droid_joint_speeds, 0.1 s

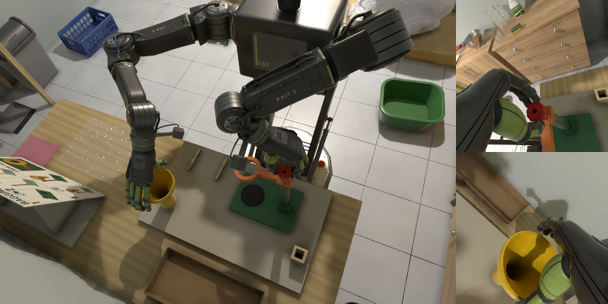R joints 91 49 -87 100 -114 65 -135, 565 -196 147, 1 1 -100, 98 19 1, 96, tips 15 -27 115, 21 120 114, 4 122 115, -13 123 111, -29 119 90. L joints 136 8 -130 86 126 -107 163, 444 145 269, 6 4 -100, 34 -94 -2, 26, tips 15 -25 124, 24 -65 126, 6 -66 125, -10 -43 56, -22 -41 51. Torso joints 379. Base. Camera 777 244 947, -42 -31 -85, -42 90 -12

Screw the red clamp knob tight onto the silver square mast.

[0.00, 0.00, 0.00, 0.00, 0.00, 0.00, 0.00, 0.00, 0.000, 0.000, 0.000, 0.000, 0.000, 0.000, 0.000, 0.000, 0.000, 0.000, 0.000, 0.000, 0.000, 0.000, 0.000, -0.01, 0.03, -0.01, 0.08, -0.01, 0.04, 0.05, 0.89, 0.000, 0.000, 0.000, 0.000, 0.000, 0.000, 0.000, 0.000, 0.000, 0.000, 0.000, 0.000, 0.000, 0.000, 0.000, 0.000, 0.000, 0.000, 0.00]
